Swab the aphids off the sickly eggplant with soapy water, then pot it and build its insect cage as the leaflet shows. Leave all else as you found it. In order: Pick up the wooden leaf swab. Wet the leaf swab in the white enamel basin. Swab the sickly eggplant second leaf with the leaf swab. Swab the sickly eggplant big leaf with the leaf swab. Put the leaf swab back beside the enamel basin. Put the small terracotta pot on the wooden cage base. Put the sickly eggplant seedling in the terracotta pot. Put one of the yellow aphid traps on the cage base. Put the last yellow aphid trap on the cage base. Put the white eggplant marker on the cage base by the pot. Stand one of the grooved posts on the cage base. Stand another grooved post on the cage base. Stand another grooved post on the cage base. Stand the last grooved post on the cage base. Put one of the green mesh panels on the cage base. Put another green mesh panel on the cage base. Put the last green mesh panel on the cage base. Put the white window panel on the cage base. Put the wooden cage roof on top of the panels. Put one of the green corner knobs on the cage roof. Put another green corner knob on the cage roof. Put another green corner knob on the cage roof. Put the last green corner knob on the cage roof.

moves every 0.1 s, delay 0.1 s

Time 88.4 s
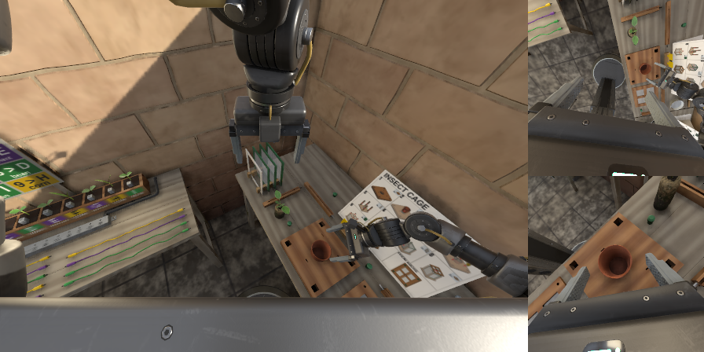C552 R565671305440579509519503598100e644598253 L499571317500600500600500500110e437491310 E500552

R540463513496521493500
R541463513496521494500
R541462513497522495500
R541461514498522495500
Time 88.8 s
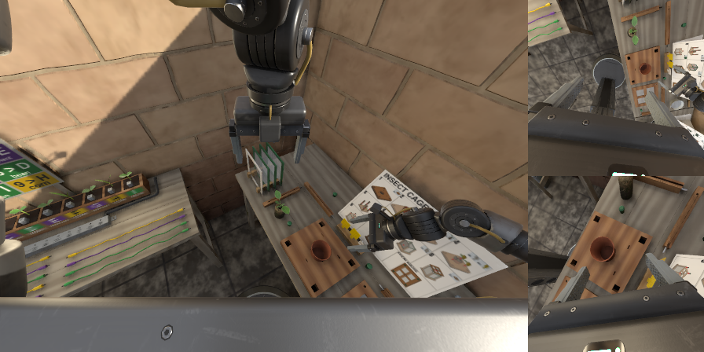C552 R580658310450585520545505589100e652579249 L499571317500600500600500500110e437491310 E500552

R542462514499522496500
R542462515500522497500
R542462515500523497500
R541461515501523498500
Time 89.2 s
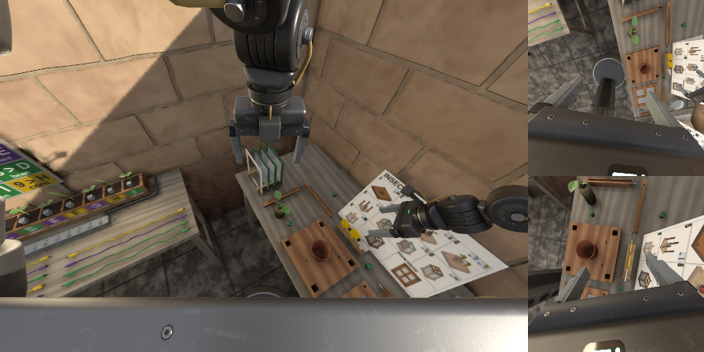C552 R598642316464587533571503570100e656558245 L499571317500600500600500500110e437491310 E500552

R540463514502522499500
R539466512502519499500
R532473509502514500500
R523480505502508500500
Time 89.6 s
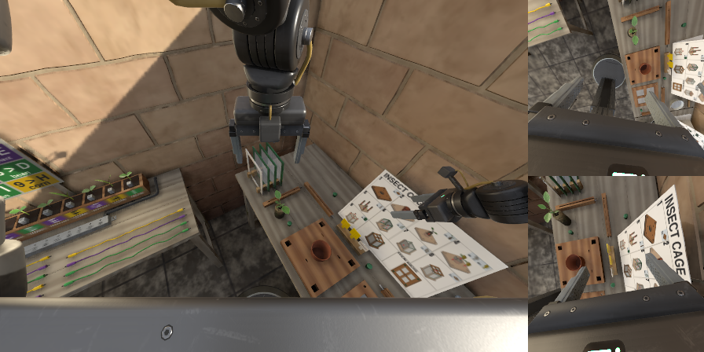C552 R615626321477587544589501545100e655537241 L499571317500600500600500500110e437491310 E500552

R515486503
R509491502500501500500
hold
hold
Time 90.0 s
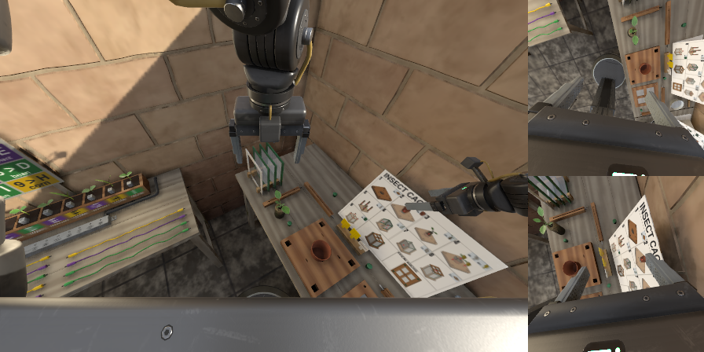C552 R620622322479587545591500542100e654532240 L499571317500600500600500500110e437491310 E500552

hold
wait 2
B500500497
B500500489
B500500477
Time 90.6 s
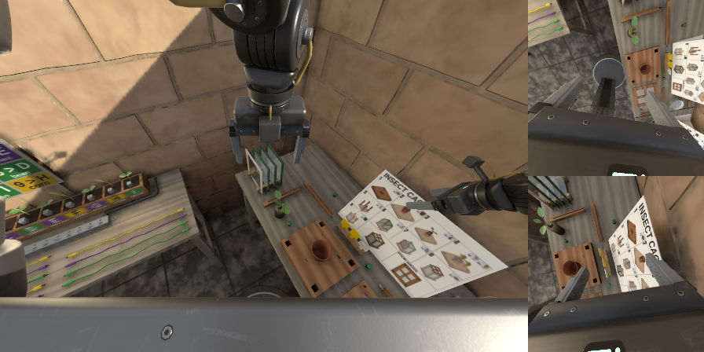C552 R619622322479587545591500542100e655533238 L499571317500600500600500500110e438491310 E500552

R501500499 B500500465
L502500499 B500500454
R502500498 B500500445
L502500499 B500500437
